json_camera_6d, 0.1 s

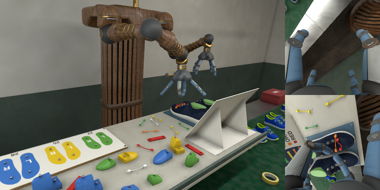R 264 10 1381, 2 100 8, 44 -8 90, 13, tips 0 -17 163, 145 0 158, 0 16 163, -146 0 158. L 544 -205 1824, -5 95 31, -79 15 -60, 195, tips 0 110 179, 110 0 179, 0 -110 179, -110 0 179. Base. Camera 557, 4 -95 -31
{"right": {"position": [0.264, 0.010, 1.381], "rotation": [-0.899, -0.016, 0.437, 0.437, -0.083, 0.896], "gripper": 0.013, "thumb": [0.000, -0.017, 0.163], "index": [0.145, 0.000, 0.158], "middle": [0.000, 0.016, 0.163], "ring": [-0.146, 0.000, 0.158]}, "left": {"position": [0.544, -0.205, 1.824], "rotation": [0.617, 0.268, -0.740, -0.785, 0.153, -0.600], "gripper": 0.195, "thumb": [0.000, 0.110, 0.179], "index": [0.110, 0.000, 0.179], "middle": [0.000, -0.110, 0.179], "ring": [-0.110, 0.000, 0.179]}, "base": [0.000, 0.000, 0.000]}

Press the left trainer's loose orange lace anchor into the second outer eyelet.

{"right": {"position": [0.255, 0.016, 1.376], "rotation": [-0.990, 0.032, 0.141, 0.133, -0.180, 0.975], "gripper": 0.014, "thumb": [0.000, -0.017, 0.162], "index": [0.146, 0.000, 0.158], "middle": [0.000, 0.017, 0.162], "ring": [-0.146, 0.000, 0.158]}, "left": {"position": [0.544, -0.206, 1.824], "rotation": [0.617, 0.269, -0.739, -0.785, 0.154, -0.600], "gripper": 0.195, "thumb": [0.000, 0.110, 0.179], "index": [0.110, 0.000, 0.179], "middle": [0.000, -0.110, 0.179], "ring": [-0.110, 0.000, 0.179]}, "base": [0.000, 0.000, 0.000]}
